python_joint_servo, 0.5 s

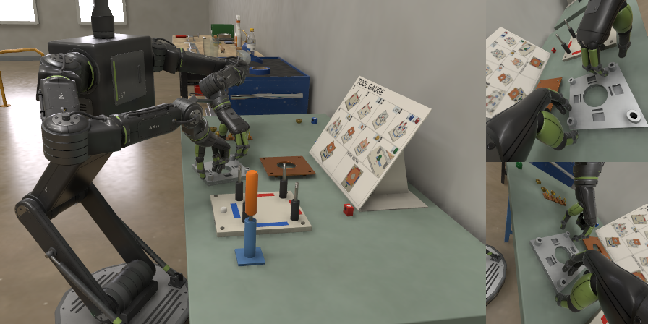R joints 71 48 -80 117 82 -55 -9, 401 -76 39, 0 0 -100, 27 96 0, 42, tips 15 18 125, 24 76 125, 6 75 126, -10 40 66, -21 39 59. L joints 73 45 -87 132 41 -77 69, 401 88 39, 0 0 -100, -93 36 0, 40, tips 15 -19 124, 24 -74 126, 6 -74 125, -10 -40 66, -21 -39 59. Torso joints 394. Base. Camera 879 -1080 517, -33 87 -37, 93 36 2
right.servo_j([1.245, 0.843, -1.404, 2.038, 1.434, -0.957, -0.153])
right.gripper.move(0.042)
right.move_thumb(0.015, 0.018, 0.125)
right.move_index(0.024, 0.076, 0.125)
right.move_middle(0.006, 0.075, 0.126)
right.move_ring(-0.010, 0.040, 0.066)
right.move_little(-0.021, 0.039, 0.059)
left.servo_j([1.276, 0.789, -1.515, 2.299, 0.719, -1.336, 1.202])
left.gripper.move(0.040)
left.move_thumb(0.015, -0.019, 0.124)
left.move_index(0.024, -0.074, 0.126)
left.move_middle(0.006, -0.074, 0.125)
left.move_ring(-0.010, -0.040, 0.066)
left.move_little(-0.021, -0.039, 0.059)
torso.move(0.394)
base.move(0.000, 0.000, 0.000)

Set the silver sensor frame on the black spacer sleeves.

right.servo_j([1.229, 0.841, -1.412, 2.033, 1.417, -0.943, -0.158])
right.gripper.move(0.043)
left.servo_j([1.255, 0.790, -1.526, 2.294, 0.688, -1.324, 1.205])
left.move_thumb(0.015, -0.020, 0.124)
left.move_index(0.024, -0.073, 0.125)
left.move_middle(0.006, -0.075, 0.125)
